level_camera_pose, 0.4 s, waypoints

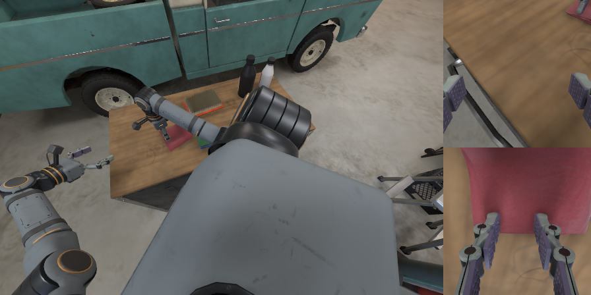R -273 612 393, -4 100 -2, 54 1 -84, 38. L -494 550 266, 29 55 79, 94 -1 -34, 106. Camera 636, 0 88 47, 100 0 0
R432653348496600498554501416038 L377638317529555579594499466106

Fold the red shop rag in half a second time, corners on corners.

R429653347496600498554500416039 L376638317
